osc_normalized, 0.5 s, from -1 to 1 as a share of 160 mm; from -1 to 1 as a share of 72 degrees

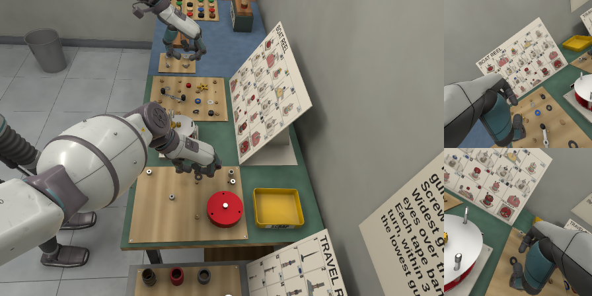R 659 -144 28, 0 0 -100, 100 -9 0, 15, tips 24 33 133, 26 83 135, 9 54 93. L 625 215 170, 0 0 -100, -100 6 0, 12, tips 24 -36 133, 26 -81 136, 8 -55 93. Base. Camera 643 -603 728, 11 62 -78, 99 -7 8

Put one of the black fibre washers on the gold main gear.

[0.006, -0.001, -0.015, 0.000, 0.000, 0.000, 0.75, 0.000, 0.000, 0.000, 0.000, 0.000, 0.000, 0.000, 0.000, 0.000, 0.004, 0.047, 0.001, -0.005, -0.001, 0.034, 0.80, 0.000, 0.000, 0.000, 0.000, 0.000, 0.000, 0.000, 0.000, 0.000, 0.000, 0.000, 0.000]
